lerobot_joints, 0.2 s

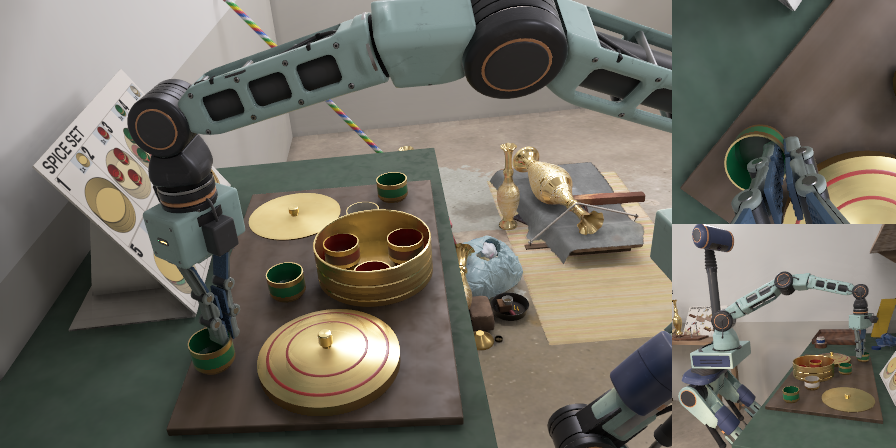R joints -11 58 -31 51 27 76 29, 693 -15 63, 1 0 -100, -67 -74 -1, 4. Torso joints 259. Camera 529 645 567, 0 -87 -50, -99 7 -12
{"j1.pos": -11.3, "j2.pos": 58.3, "j3.pos": -30.7, "j4.pos": 51.2, "j5.pos": 26.9, "j6.pos": 75.7, "j7.pos": 29.2, "grip.pos": 3, "t1.pos": 258.7}

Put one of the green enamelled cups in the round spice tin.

{"j1.pos": -10.6, "j2.pos": 56.5, "j3.pos": -30.9, "j4.pos": 48.0, "j5.pos": 26.1, "j6.pos": 80.3, "j7.pos": 29.9, "grip.pos": 0, "t1.pos": 258.8}
